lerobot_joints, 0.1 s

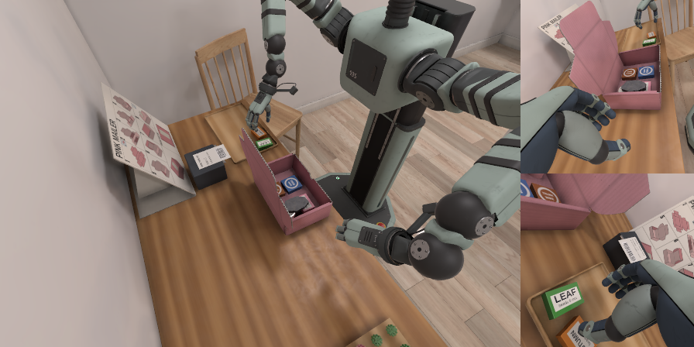R joints 140 23 19 138 15 29 -25, 418 -147 896, 0 1 -100, 94 34 0, 54, tips 12 6 104, 18 72 105, 3 73 105, -10 73 102. L joints 147 60 7 83 27 -66 -93, 431 391 972, -33 -27 -91, -63 78 0, 31, tips 13 -18 104, 18 -60 105, 3 -61 105, -10 -62 102. Torso joints 704. Base. Camera 724 565 1528, -24 -60 -76, -90 43 -6
{"right_j1.pos": 140.3, "right_j2.pos": 23.5, "right_j3.pos": 19.2, "right_j4.pos": 137.9, "right_j5.pos": 14.7, "right_j6.pos": 28.6, "right_j7.pos": -25.3, "right_grip.pos": 67, "right_thumb_x.pos": 12.5, "right_thumb_y.pos": 6.2, "right_thumb_z.pos": 104.5, "right_index_x.pos": 17.6, "right_index_y.pos": 72.2, "right_index_z.pos": 105.3, "right_middle_x.pos": 3.1, "right_middle_y.pos": 72.9, "right_middle_z.pos": 105.1, "right_ring_x.pos": -10.3, "right_ring_y.pos": 73.2, "right_ring_z.pos": 102.4, "left_j1.pos": 147.4, "left_j2.pos": 59.5, "left_j3.pos": 7.4, "left_j4.pos": 82.8, "left_j5.pos": 27.2, "left_j6.pos": -66.2, "left_j7.pos": -93.1, "left_grip.pos": 38, "left_thumb_x.pos": 12.5, "left_thumb_y.pos": -17.6, "left_thumb_z.pos": 104.4, "left_index_x.pos": 17.6, "left_index_y.pos": -60.5, "left_index_z.pos": 105.3, "left_middle_x.pos": 3.3, "left_middle_y.pos": -61.2, "left_middle_z.pos": 105.1, "left_ring_x.pos": -10.3, "left_ring_y.pos": -61.9, "left_ring_z.pos": 102.1, "t1.pos": 704.2, "forward.pos": 0.0, "left.pos": 0.0, "turn_left.pos": 0.0}

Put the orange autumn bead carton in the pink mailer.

{"right_j1.pos": 141.1, "right_j2.pos": 23.9, "right_j3.pos": 16.2, "right_j4.pos": 140.6, "right_j5.pos": 18.5, "right_j6.pos": 32.5, "right_j7.pos": -17.0, "right_grip.pos": 67, "right_thumb_x.pos": 12.6, "right_thumb_y.pos": 5.9, "right_thumb_z.pos": 104.5, "right_index_x.pos": 17.6, "right_index_y.pos": 72.4, "right_index_z.pos": 105.3, "right_middle_x.pos": 3.1, "right_middle_y.pos": 72.4, "right_middle_z.pos": 105.1, "right_ring_x.pos": -10.2, "right_ring_y.pos": 73.0, "right_ring_z.pos": 102.4, "left_j1.pos": 147.2, "left_j2.pos": 59.5, "left_j3.pos": 7.4, "left_j4.pos": 82.7, "left_j5.pos": 27.2, "left_j6.pos": -66.2, "left_j7.pos": -93.1, "left_grip.pos": 38, "left_thumb_x.pos": 12.6, "left_thumb_y.pos": -17.2, "left_thumb_z.pos": 104.5, "left_index_x.pos": 17.6, "left_index_y.pos": -60.7, "left_index_z.pos": 105.3, "left_middle_x.pos": 3.3, "left_middle_y.pos": -61.3, "left_middle_z.pos": 105.2, "left_ring_x.pos": -10.3, "left_ring_y.pos": -62.3, "left_ring_z.pos": 102.1, "t1.pos": 704.7, "forward.pos": 0.2, "left.pos": 0.0, "turn_left.pos": 0.0}
